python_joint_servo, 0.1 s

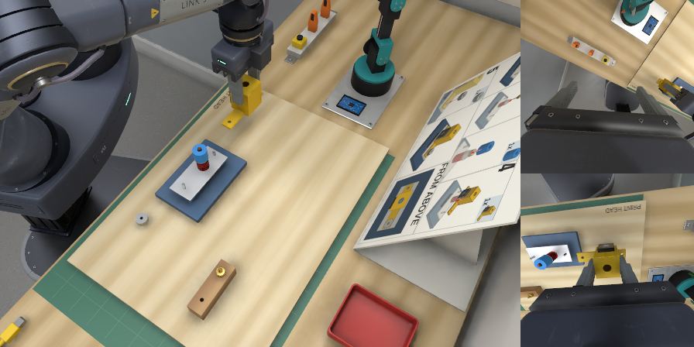R joints -10 46 36 86 -42 74 82, 459 12 879, -1 -1 -100, 39 92 -1, 41. L joints -8 25 -2 69 -19 89 7, 512 253 1021, 0 0 -100, 0 -100 0, 110. Torso joints 405. Base. Camera 604 -531 1459, -12 53 -84, 98 19 -2
right.servo_j([-0.169, 0.809, 0.621, 1.503, -0.737, 1.298, 1.424])
right.gripper.move(0.041)
left.servo_j([-0.137, 0.432, -0.037, 1.196, -0.333, 1.552, 0.116])
left.gripper.move(0.110)
torso.move(0.405)
base.move(0.000, 0.000, 0.000)

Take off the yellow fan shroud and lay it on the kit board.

right.servo_j([-0.168, 0.871, 0.576, 1.540, -0.781, 1.196, 1.453])
right.gripper.move(0.031)
